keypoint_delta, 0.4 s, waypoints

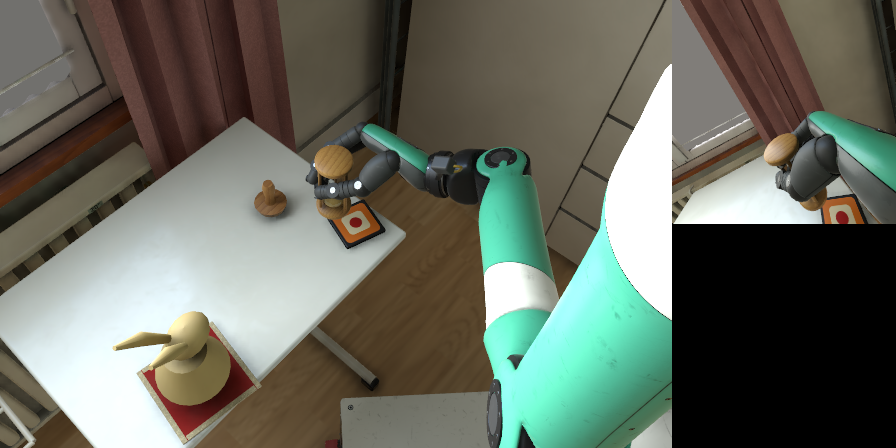R -21 732 570, -84 51 -21, -30 -9 95, 2, tips 22 45 151, 30 68 153, 6 66 153. Camera 1525, 0 83 56, 100 0 0

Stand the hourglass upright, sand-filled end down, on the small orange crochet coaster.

R542526506474455510480458503t500508498i500495498m500498499
